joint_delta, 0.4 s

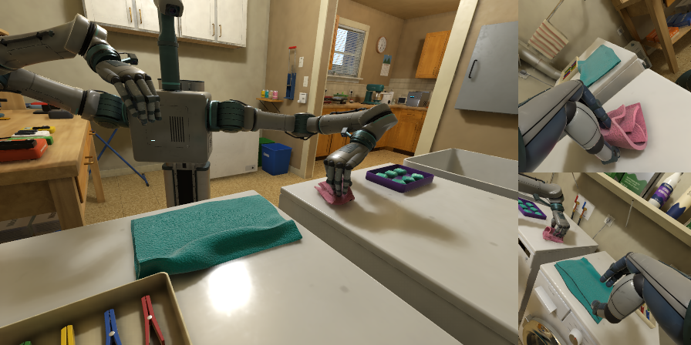R joints 126 52 91 127 88 59 -161, 389 41 203, 8 28 -96, 61 75 27, 36, tips 15 22 122, 21 73 123, 4 73 123, -13 74 120, -28 75 108. L joints 111 107 82 92 -20 -108 -39, 379 493 31, 8 -8 -99, -47 88 -11, 24, tips 7 2 122, 19 -33 111, 5 -41 117, -13 -47 119, -28 -50 106. Torso joints 665. Camera 936 249 284, -93 8 -35, 6 100 5

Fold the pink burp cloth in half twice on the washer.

R500500500500500500500501t500499500i500500500m500500500l500499500 L500500499500500501499510t497511497i500503498m500500500r500499500l500500500
